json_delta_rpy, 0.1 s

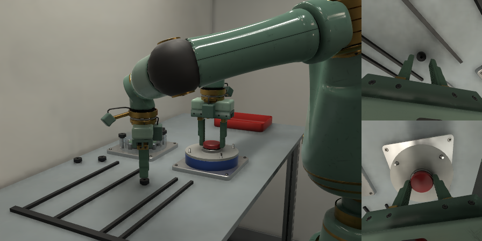R 392 49 890, -1 0 -100, -100 -9 1, 49. L 488 251 860, 0 0 -100, 50 -87 0, 36. Base. Camera 5 981 1195, 45 -86 -24, -89 -46 0

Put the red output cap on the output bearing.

{"right": {"position": {"x": 0.1, "y": 0.1, "z": -0.6}, "grip": 0.35}}
